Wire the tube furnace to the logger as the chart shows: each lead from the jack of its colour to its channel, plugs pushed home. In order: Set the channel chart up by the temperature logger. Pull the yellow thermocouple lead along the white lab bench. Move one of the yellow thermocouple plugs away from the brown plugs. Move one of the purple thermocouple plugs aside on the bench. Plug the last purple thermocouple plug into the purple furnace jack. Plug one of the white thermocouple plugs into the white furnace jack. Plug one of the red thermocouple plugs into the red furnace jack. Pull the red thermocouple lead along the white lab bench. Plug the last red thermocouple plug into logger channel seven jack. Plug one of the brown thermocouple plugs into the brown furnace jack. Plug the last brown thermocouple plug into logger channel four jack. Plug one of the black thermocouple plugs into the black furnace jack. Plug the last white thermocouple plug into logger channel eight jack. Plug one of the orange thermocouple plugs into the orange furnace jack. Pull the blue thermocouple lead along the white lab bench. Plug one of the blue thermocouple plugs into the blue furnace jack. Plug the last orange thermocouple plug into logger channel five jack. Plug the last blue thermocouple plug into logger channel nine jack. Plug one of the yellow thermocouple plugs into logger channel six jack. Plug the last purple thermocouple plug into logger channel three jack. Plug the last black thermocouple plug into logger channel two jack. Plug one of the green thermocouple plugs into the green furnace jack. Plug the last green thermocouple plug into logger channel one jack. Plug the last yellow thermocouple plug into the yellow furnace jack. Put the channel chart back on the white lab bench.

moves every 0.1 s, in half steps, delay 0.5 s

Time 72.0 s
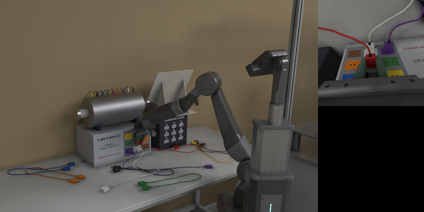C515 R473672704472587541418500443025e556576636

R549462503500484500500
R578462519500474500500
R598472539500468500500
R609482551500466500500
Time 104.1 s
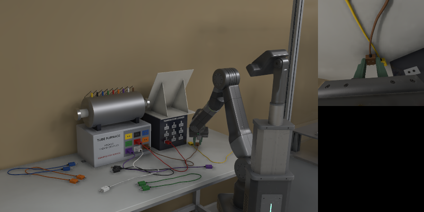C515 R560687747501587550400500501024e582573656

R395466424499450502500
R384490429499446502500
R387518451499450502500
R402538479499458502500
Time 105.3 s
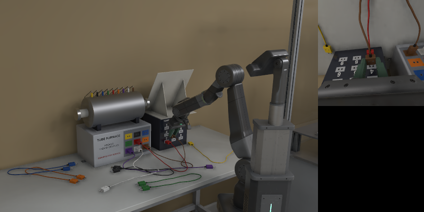C515 R519671728471587540418499443024e579568641

hold
R502500501
R502502501
R502504504
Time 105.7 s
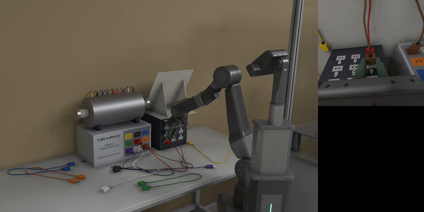C515 R518672729470587540418499442024e578568642

R501504506
R500502507
R498500506
R497498508
R494498508
R493498513
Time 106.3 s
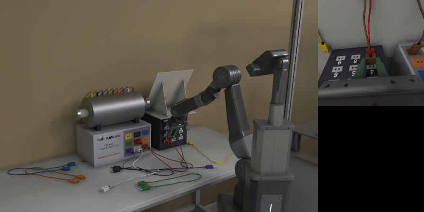C515 R518672730470587540418499442024e577569643

R491498516
R489498519
R485500521
R484500523
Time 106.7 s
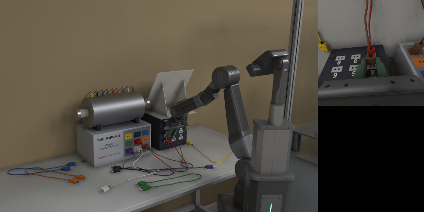C515 R518673731470587540418499442024e576570644

R483502520
hold
hold
hold
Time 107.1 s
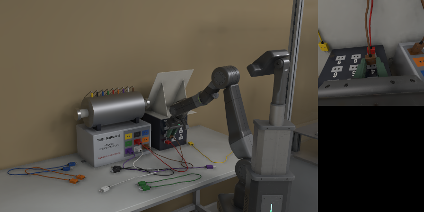C515 R517672731471588539418499442025e576570645

R492502511
R494502508
R498502503
R502502497
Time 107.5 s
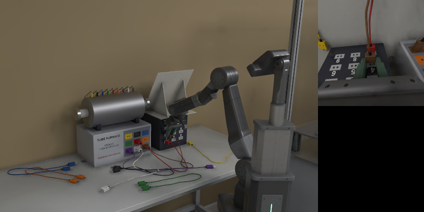C515 R516672733471588539418499442024e575571646

R504502491
R509500487
R509498487
R506498492
hold
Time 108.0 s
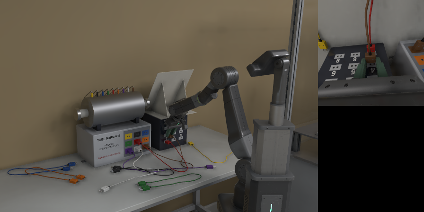C515 R516673733470587540418499442024e576570645

hold
hold
R500496500498500499500
R499496502497500498500
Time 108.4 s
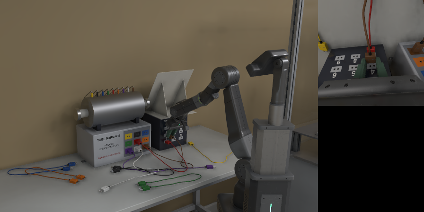C515 R517673731470586540418499442024e577569644

R498496503497498498500
R496496505498498496500
R496496505
R495498506498500499500
R494498508
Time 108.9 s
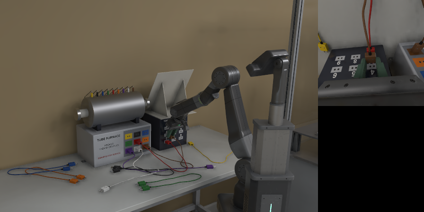C515 R517673731470587540418499442024e576570644

R494498508
R493496510
R491498513
R488496516
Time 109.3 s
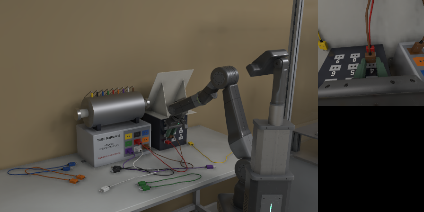C515 R516672732472588538419500441024e575570645

R486496519
R484498523
R485502521
R487504518
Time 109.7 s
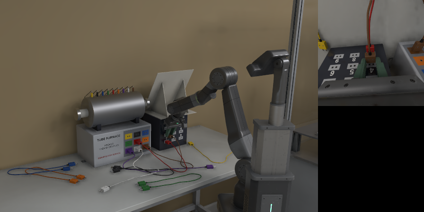C515 R516672733473589536419499442024e574571647

hold
hold
hold
R492502511
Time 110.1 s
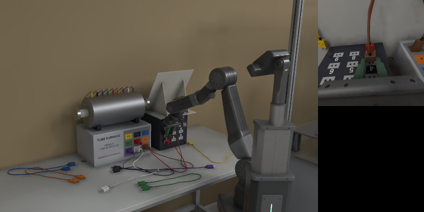C515 R514672734473589536419499442025e573572648

R489502515
R487502518
hold
hold
R494504508
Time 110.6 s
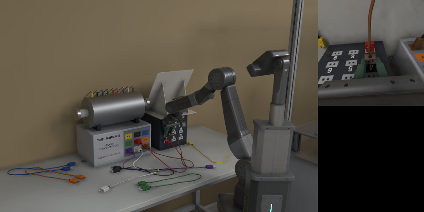C515 R514672735473589536419499442024e573572648

R500504500
R501504498
hold
hold
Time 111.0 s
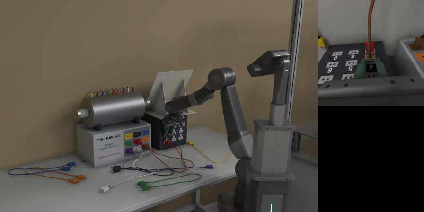C515 R514672735474590536418499442024e572572648

hold
R503500500
hold
hold
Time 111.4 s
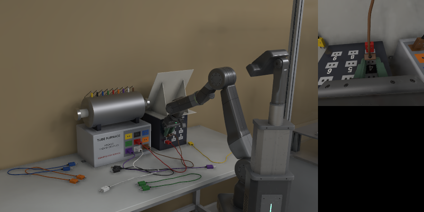C515 R514672735472589537419499442024e573572647

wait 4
R504498498
hold
hold
hold
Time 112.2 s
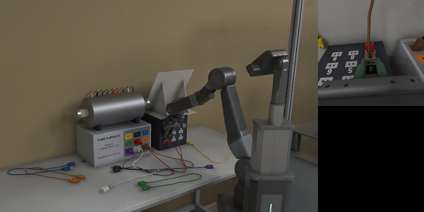C515 R514673735472588538419499442024e573572647

R503496500
R504496498
hold
hold
R501498498
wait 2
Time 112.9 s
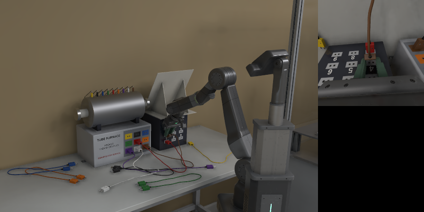C515 R514672735472588538419499442024e574571647

R506496495
R512496487
R524494478
R536494474
R552494479502500501500
R562498486
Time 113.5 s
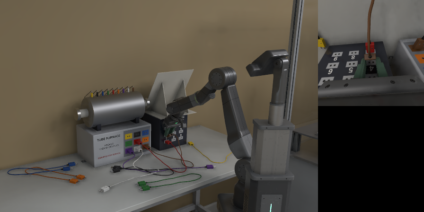C515 R515672734472588537419499442024e574571647

R566506494502502501500
R567514499502502501500
R566520504
R563522506502500501500
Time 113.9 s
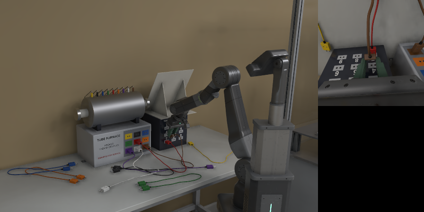C515 R522671730472588538419499442024e579568643

R550534506503502500500
R535544506503502500500
R516550504
R505550504
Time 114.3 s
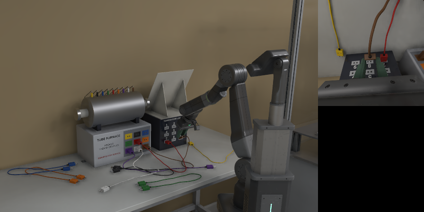C515 R535674730471587539419499442024e585566641

R499544502
R498536499
R498528496
R499522494
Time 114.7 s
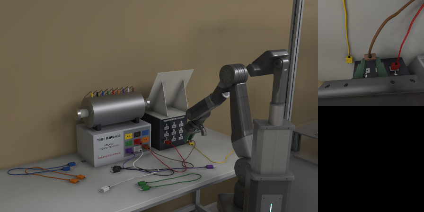C515 R543683731471587540418500443024e584568645

R501514496
R501508498
hold
hold
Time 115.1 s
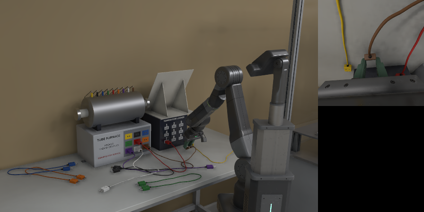C515 R542691731471587541418500443024e580571651

hold
R500500500500500500500
hold
hold
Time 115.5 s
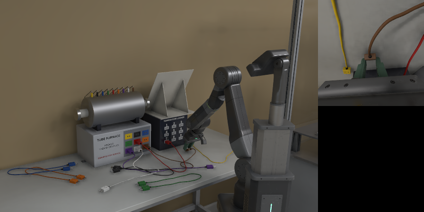C515 R542693731471586541418500443024e580571651

hold
R501498498
hold
hold
hold
hold
R501500498500500500515
R501500498500500500512
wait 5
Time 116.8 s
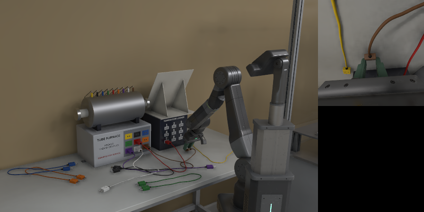C515 R542693731471586541418500443024e580571651

hold
R504502501
R507506500
R511508498497498500500
R514508495
R513508492
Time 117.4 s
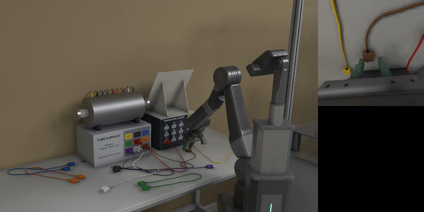C515 R542693731471586541418500443036e580571651

R510508490
R507506493
hold
R505506494498500499464
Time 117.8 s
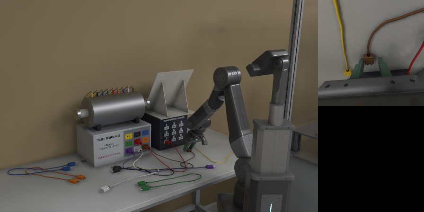C515 R544694731471587540419499442036e580571652

hold
R504506495
hold
hold
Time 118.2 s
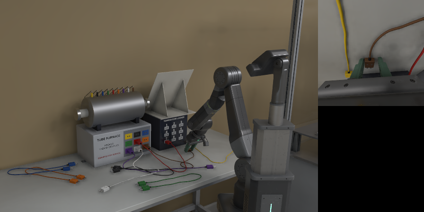C515 R545695730470586541419499442036e580571652

hold
hold
hold
R502492494
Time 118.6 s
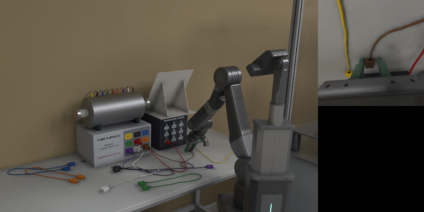C515 R546695730471586541419500442024e580571652

R503474490
R507440483
R509412477
R502392467
R484386461
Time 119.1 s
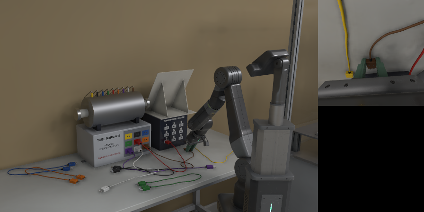C515 R546695729471587540419499442024e581571652

R445410463
R409448472500502500500
R396498497
R403534521
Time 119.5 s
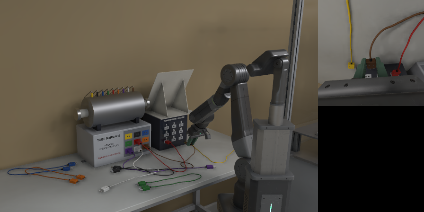C515 R547678725471587540419499442024e590565638

R428548542
R455538549
R479522539
R490512525
